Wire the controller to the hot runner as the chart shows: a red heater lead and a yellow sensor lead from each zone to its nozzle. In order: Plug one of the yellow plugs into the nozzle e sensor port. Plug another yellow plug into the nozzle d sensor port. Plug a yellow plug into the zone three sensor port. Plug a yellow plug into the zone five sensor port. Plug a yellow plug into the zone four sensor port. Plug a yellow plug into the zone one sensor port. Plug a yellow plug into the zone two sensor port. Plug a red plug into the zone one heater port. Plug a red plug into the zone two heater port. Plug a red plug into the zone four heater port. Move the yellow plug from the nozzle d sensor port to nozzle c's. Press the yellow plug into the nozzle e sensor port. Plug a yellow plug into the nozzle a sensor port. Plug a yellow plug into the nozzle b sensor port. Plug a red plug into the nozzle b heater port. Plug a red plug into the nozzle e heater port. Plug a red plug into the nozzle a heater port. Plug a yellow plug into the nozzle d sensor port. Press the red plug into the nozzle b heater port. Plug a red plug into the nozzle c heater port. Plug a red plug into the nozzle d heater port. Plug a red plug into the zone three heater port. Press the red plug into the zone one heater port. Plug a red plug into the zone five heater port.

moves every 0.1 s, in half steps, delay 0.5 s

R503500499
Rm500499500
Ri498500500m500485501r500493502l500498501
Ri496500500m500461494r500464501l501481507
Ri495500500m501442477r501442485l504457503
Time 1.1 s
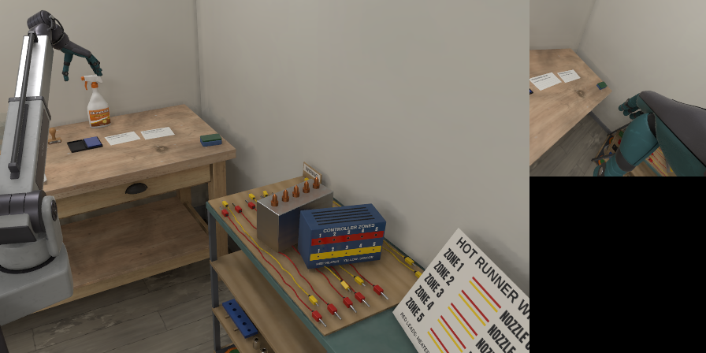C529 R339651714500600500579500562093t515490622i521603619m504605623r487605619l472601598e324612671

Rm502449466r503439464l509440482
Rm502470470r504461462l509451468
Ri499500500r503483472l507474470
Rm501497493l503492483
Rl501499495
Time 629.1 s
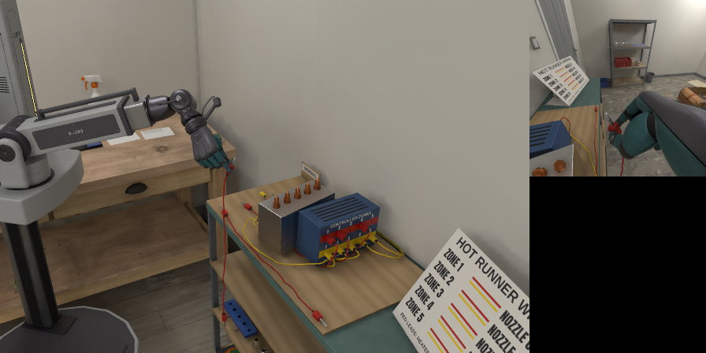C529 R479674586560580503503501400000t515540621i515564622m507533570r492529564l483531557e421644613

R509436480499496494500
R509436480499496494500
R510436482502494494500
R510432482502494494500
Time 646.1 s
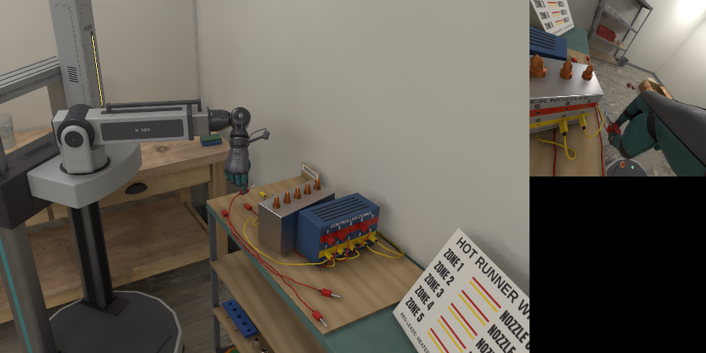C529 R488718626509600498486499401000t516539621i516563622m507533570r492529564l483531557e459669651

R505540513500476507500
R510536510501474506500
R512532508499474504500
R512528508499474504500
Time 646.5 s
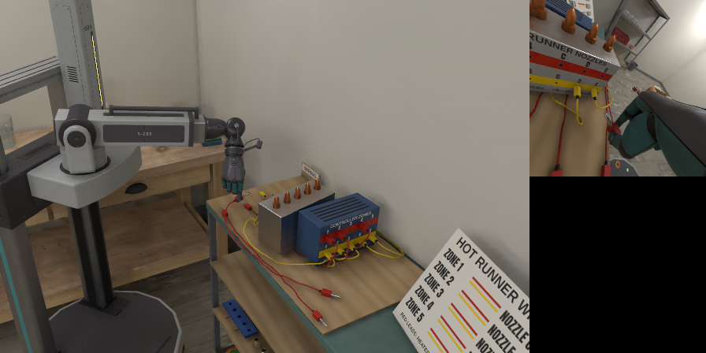C529 R483732636501600499502499400000t516539621i516563622m507533570r492529564l483531557e454679659

R512524508499476504500
R508516506501480503500
R508510503502486501500
hold
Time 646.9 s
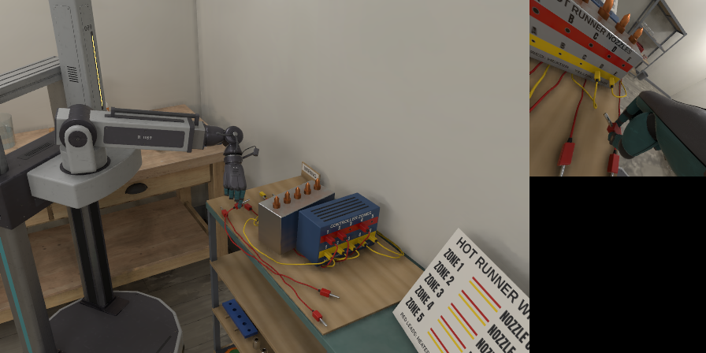C529 R483741641495600498521499402000t516539621i516563622m507533570r492529564l483531557e453687662

R501500498500498500500
hold
hold
hold
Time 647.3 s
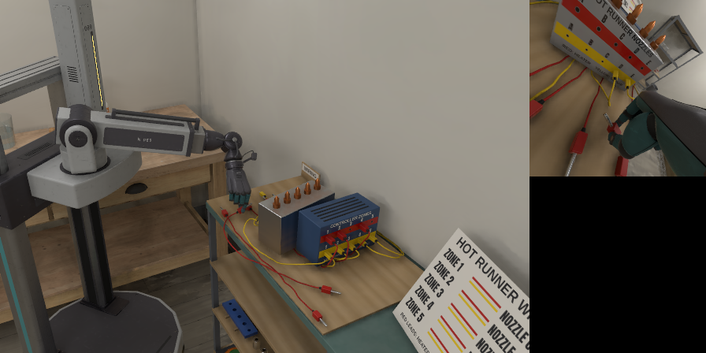C529 R485747643492600496538499408000t516539621i516563622m507533570r492529564l483531557e452691662

R507492500500496500500
R513484502500488500500
R521478505499482502500
R525474505501478503500
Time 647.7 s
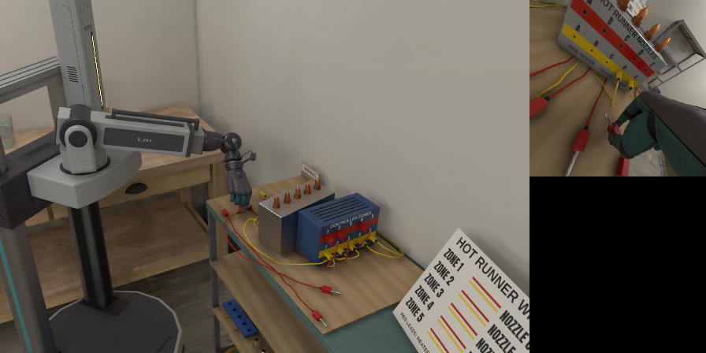C529 R486747643492600496541500409000t516539621i516563622m507533570r492529564l483531557e452691662

R527482506501478503500
R527494506499478502500
R532500507500476500500
R534502506500476500500
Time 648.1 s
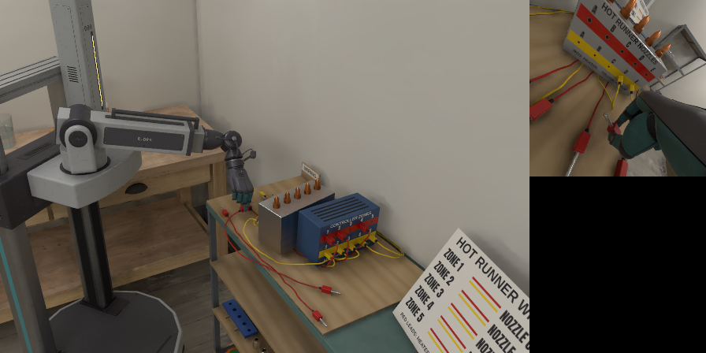C529 R487745644492600496545500411000t516539621i516563622m507533570r492529564l483531557e452690662

R533504508500476500500
R530506509500476500500
R524506504500478500500
R519508503500480500500
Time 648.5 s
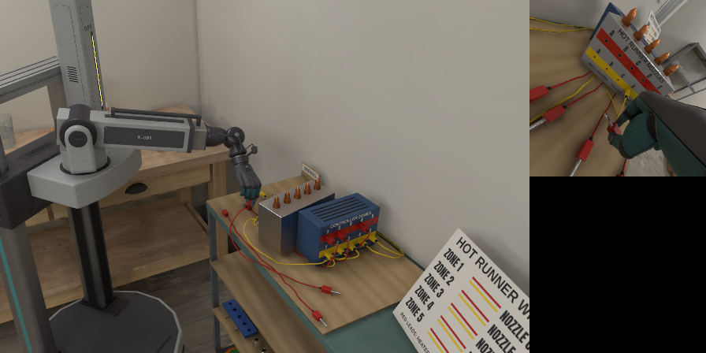C529 R494742646491599493561500421000t516539621i516563622m507533570r492529564l483531557e454687662

R515520503498484499500
R510530500497488501500
R506530499499490502500
R503522499500494500500
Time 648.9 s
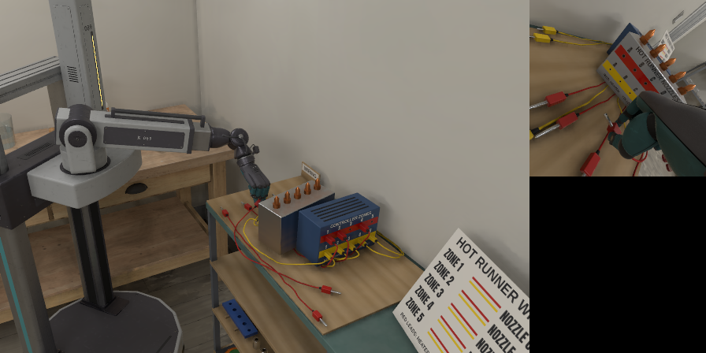C529 R501743648492599491574500433000t516539621i516563622m507533570r492529564l483531557e458688662

R503514499
R501504498
Rt505536477
hold
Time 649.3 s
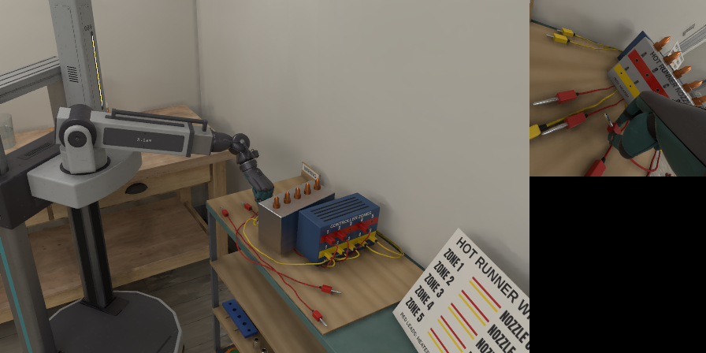C529 R503748648492599488582500442000t516539621i516563622m507533570r492529564l483531557e459692661

hold
hold
hold
hold
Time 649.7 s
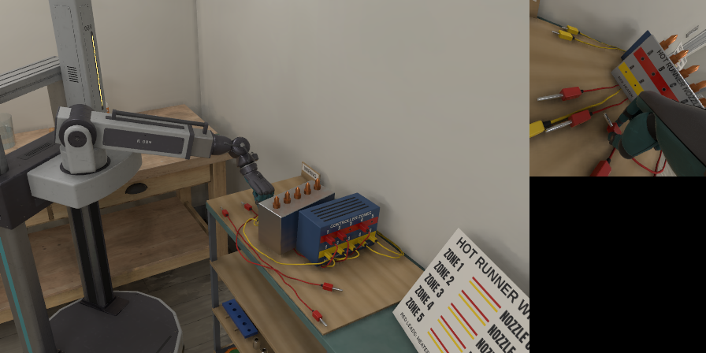C529 R504750649493599488583500444000t516539621i516563622m507533570r492529564l483531557e459694661

Rt504530483i507465484
Rt501512495i502486496r500500499
Rt500499500i500501500r500501500
Rr499500500
Ri500501500r500500499
Rt500500499r500500499
Rt500498499i500502500
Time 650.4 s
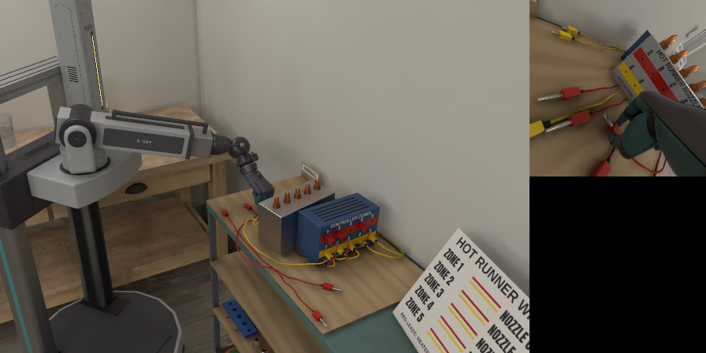C529 R504750649493599488583500444000t515539621i516563622m507533570r492529564l483531557e459694661

Rt500496499i500503500
Rt500496500i500504500
Rt500498500i500502500
Rt500496501i500502500m500500506r500500503l500500506
